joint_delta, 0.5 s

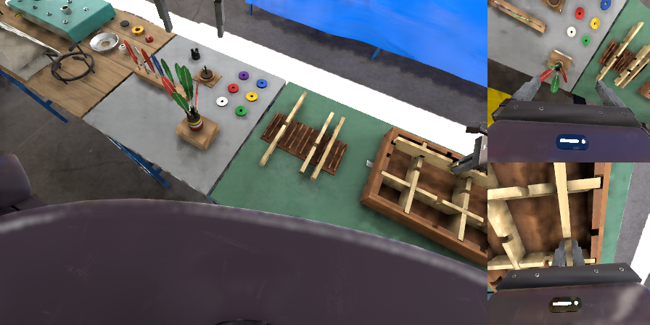R joints 88 58 -124 44 -62 24 14, 485 -607 62, 0 0 -100, 93 -37 0, 12. L joints 130 23 -126 75 -83 40 133, 564 196 365, 0 0 -100, 0 -100 0, 110. Torso joints 817. Base. Camera 117 8 659, 42 7 -91, 17 -99 0

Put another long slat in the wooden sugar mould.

R491499503498508499502488 B500500500
